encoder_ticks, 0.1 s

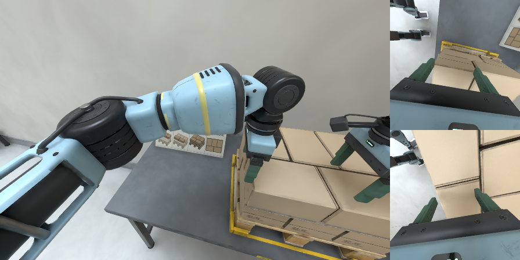R joints 131 72 -87 118 101 -102 -31, 419 -359 319, 0 -1 -100, 98 -19 1, 89. L joints 124 -10 -81 70 92 -99 160, 464 -133 309, 1 0 -100, 98 -20 1, 93. Torso joints 395. Base. Camera 206 4 613, 80 3 -60, 4 -100 0
3539,2864,1061,3394,3194,884,1690,89,3454,1929,1130,2845,3096,918,3865,93,395,0,0,2048

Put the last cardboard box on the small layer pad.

3549,2868,1118,3404,3234,829,1710,110,3526,1930,1120,2852,3175,918,3882,110,397,0,0,2048
